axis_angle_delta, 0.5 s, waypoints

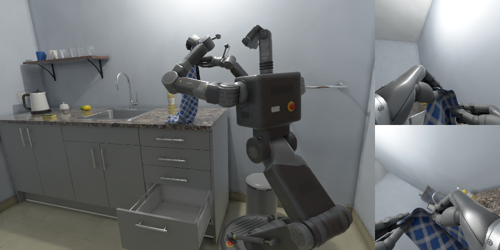R 567 83 1326, 34 93 14, 94 -34 0, 0, tips 15 39 125, 20 52 126, 3 49 127, -12 47 122, -28 49 109. L 542 123 1393, 86 -24 -44, -50 -31 -81, 0, tips 9 -39 124, 18 -51 126, 3 -51 127, -13 -48 122, -28 -51 110. Camera -811 829 1250, 88 -41 -24, -43 -90 -6

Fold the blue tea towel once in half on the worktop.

right position: 0.0 0.0 0.0; thumb: 0.3 2.6 -1.1; index: -0.1 -1.3 -0.5; middle: 0.2 -0.8 -0.4; ring: 0.0 0.0 0.0; little: 0.0 0.1 0.0
left position: -0.4 0.4 0.1; gripper: 4.8; thumb: 0.6 2.3 0.0; index: 0.3 -2.8 0.0; middle: 0.1 -2.7 -0.1; ring: 0.1 -3.0 0.0; little: 0.0 -2.9 -0.1
